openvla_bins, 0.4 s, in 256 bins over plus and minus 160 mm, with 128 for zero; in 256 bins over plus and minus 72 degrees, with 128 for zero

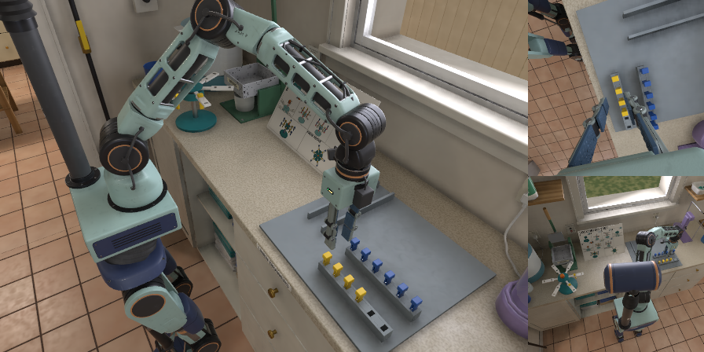R 167 132 817, 0 78 63, 86 -32 40, 36. Base. Camera 793, 0 -78 -63

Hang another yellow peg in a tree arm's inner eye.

161 172 103 128 128 128 67 128 128 128
